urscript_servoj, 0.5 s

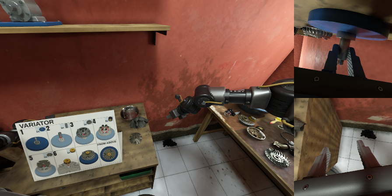R joints 97 25 -113 101 -45 -14 124, 607 -94 103, 39 31 -87, 63 -78 0, 55. L joints 44 73 -95 47 38 60 -88, 507 634 52, 68 -63 -39, 68 73 1, 19. Torso joints 735. Base. Camera 135 12 622, 77 11 -63, 14 -99 0
servoj([1.6976, 0.4278, -1.9674, 1.7541, -0.7825, -0.2526, 2.1588]) # right
rq_move(127) # right
servoj([0.7692, 1.2670, -1.6663, 0.8256, 0.6612, 1.0513, -1.5432]) # left
rq_move(211) # left
set_torso([0.735])
set_base([0.000, 0.000, 0.0000])

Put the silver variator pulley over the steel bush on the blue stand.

servoj([0.7553, 1.2646, -1.6513, 0.8158, 0.6669, 1.0594, -1.5398]) # left
rq_move(171) # left
set_base([0.000, 0.000, 0.0002])
